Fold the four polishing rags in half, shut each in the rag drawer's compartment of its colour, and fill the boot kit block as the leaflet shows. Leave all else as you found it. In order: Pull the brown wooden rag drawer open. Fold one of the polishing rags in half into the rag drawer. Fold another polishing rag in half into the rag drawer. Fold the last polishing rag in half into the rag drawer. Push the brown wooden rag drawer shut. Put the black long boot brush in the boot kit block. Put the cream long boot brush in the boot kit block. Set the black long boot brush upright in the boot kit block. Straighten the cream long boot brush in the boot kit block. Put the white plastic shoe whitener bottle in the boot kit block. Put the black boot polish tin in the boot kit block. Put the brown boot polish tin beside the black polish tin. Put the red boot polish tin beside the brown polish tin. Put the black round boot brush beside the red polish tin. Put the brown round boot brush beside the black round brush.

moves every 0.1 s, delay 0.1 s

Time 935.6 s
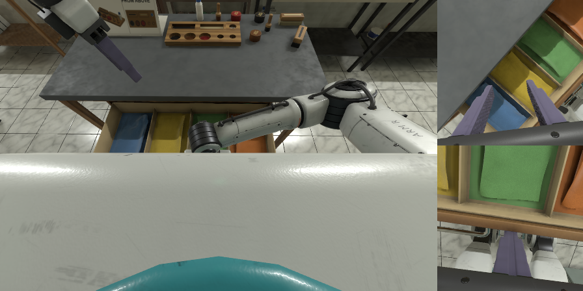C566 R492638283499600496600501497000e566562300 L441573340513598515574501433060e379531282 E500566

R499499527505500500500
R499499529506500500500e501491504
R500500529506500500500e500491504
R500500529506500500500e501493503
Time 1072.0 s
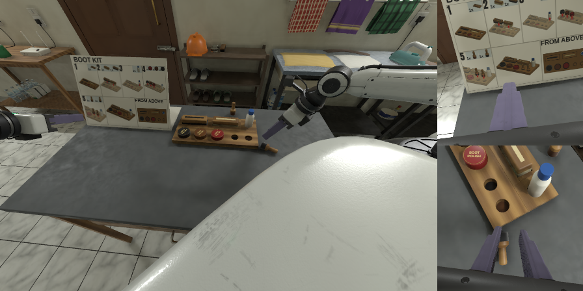C548 R552604352464589527567504575033e625524280 L378582360509554584599500489000e393554232 E460549

R508505489508493509500
R508505489508493509505
R508505490508494509500
R507505491507495508504
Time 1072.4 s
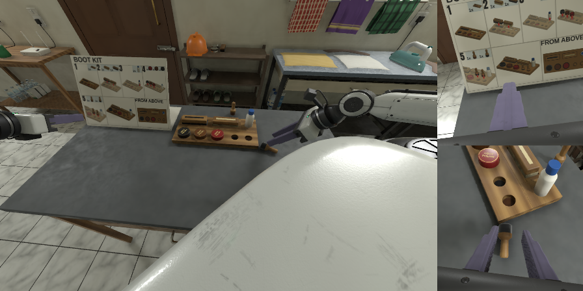C548 R555607348450579534559502581043e627527264 L378582360509554584599500489000e393554232 E460549

R506504493506496506500
R504503494505496505500
R503502495504497504500
R502502497502498502500
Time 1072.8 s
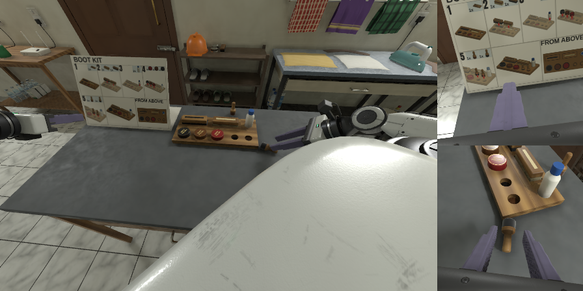C548 R557608345441572538554500584047e626535255 L378582360509554584599500489000e393554232 E460549

hold
hold
hold
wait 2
R499501501
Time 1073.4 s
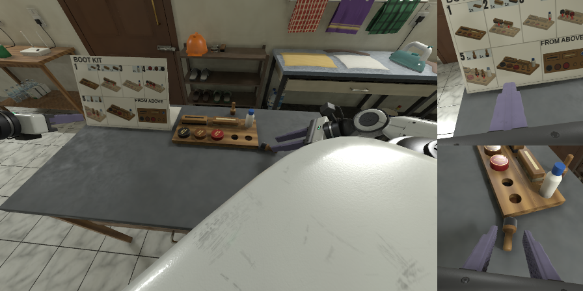C548 R557608345441571537553500585047e626536254 L378582360509554584599500489000e393554232 E460549

R498503501
R498504501
R497504502
R497504502
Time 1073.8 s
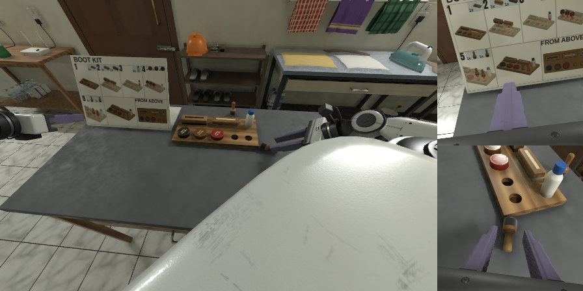C548 R556610345441571537553500585047e627536256 L378582360509554584599500489000e393554232 E460549

R497504502
R497504502
R497504502
R497504502
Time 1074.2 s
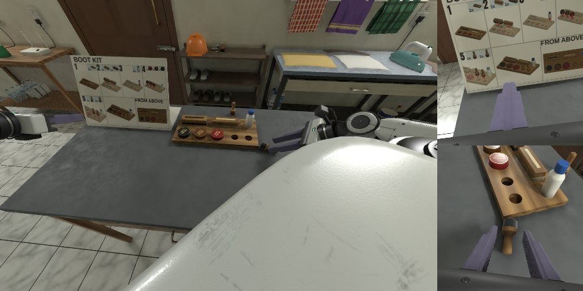C548 R555612346441571537553500585047e627536258 L378582360509554584599500489000e393554232 E460549

R496504503
R496504502
R497504501
R497504502
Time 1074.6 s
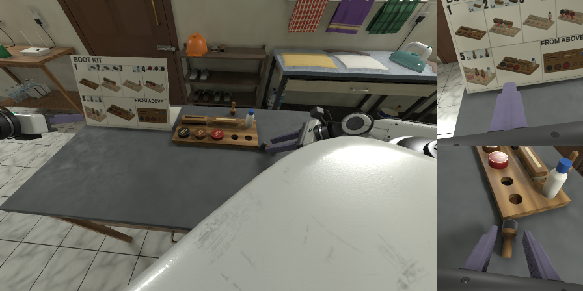C548 R553614347441571537553500585047e627536261 L378582360509554584599500489000e393554232 E460549

R497504502
R497504502
R497504502
R497505502
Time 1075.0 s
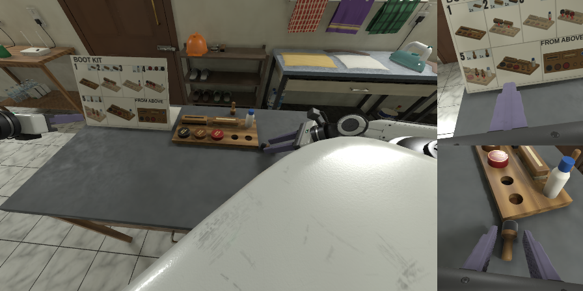C548 R552615348441571537553500585047e627536264 L378582360509554584599500489000e393554232 E460549

R497504502
R498503502
R499502501
R499501500
